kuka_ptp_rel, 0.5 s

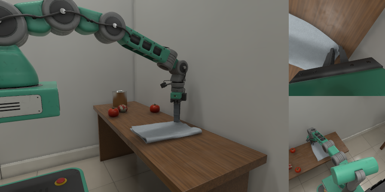R joints -4 73 11 35 0 61 53, 712 41 27, 0 0 -100, 76 65 0, 18. Torso joints 267. Camera 179 -619 288, 46 87 -17, 89 -47 -1

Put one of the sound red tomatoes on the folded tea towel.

PTP_REL {A1 -2.19, A2 -9.07, A3 3.12, A4 6.21, A5 3.64, A6 -3.77, A7 -10.08}
GRIP(48.0)
